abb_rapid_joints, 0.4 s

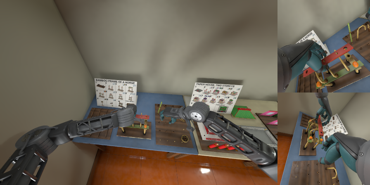R joints 57 55 -65 110 80 -57 -13, 504 -149 280, 0 0 -100, 48 88 0, 36, tips 15 21 125, 23 72 126, 7 72 126, -10 40 66. L joints 61 36 -77 112 31 -83 73, 527 70 260, 1 0 -100, -100 1 -1, 35, tips 15 -21 124, 24 -72 125, 7 -72 125, -11 -41 62. Torso joints 445. Base. Camera 237 7 855, 64 6 -76, 9 -100 0
T_ROB_R: MoveAbsJ [57.1,55.3,-65.4,110.1,79.9,-57.1,-13.1], vmax, fine, tool0;
T_ROB_R: g_MoveTo 36.0;
T_ROB_R: Set_thumb [15.2,21.1,124.8];
T_ROB_R: Set_index [23.3,72.4,125.8];
T_ROB_R: Set_middle [6.7,71.9,125.8];
T_ROB_R: Set_ring [-9.7,40.4,65.7];
T_ROB_L: MoveAbsJ [61.1,35.7,-76.8,112.1,31.1,-82.8,73.3], vmax, fine, tool0;
T_ROB_L: g_MoveTo 35.2;
T_ROB_L: Set_thumb [15.0,-21.5,124.2];
T_ROB_L: Set_index [24.2,-71.6,125.0];
T_ROB_L: Set_middle [6.7,-71.7,125.1];
T_ROB_L: Set_ring [-10.6,-41.0,61.9];
Set_torso [444.8];
Set_base [0.0,0.0,0.0];

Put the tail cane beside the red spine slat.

T_ROB_R: MoveAbsJ [56.5,53.7,-65.6,106.3,76.5,-55.2,-8.8], vmax, fine, tool0;
T_ROB_R: g_MoveTo 25.2;
T_ROB_R: Set_thumb [15.3,27.3,124.2];
T_ROB_R: Set_index [23.3,67.2,125.2];
T_ROB_R: Set_middle [6.7,67.0,125.2];
T_ROB_R: Set_ring [-9.8,40.4,65.8];
T_ROB_L: MoveAbsJ [62.8,36.7,-74.9,113.7,34.0,-84.1,71.3], vmax, fine, tool0;
T_ROB_L: g_MoveTo 34.4;
T_ROB_L: Set_thumb [15.1,-21.9,124.1];
T_ROB_L: Set_index [24.2,-71.4,125.4];
T_ROB_L: Set_middle [6.7,-72.3,125.0];
T_ROB_L: Set_ring [-9.6,-40.2,65.8];
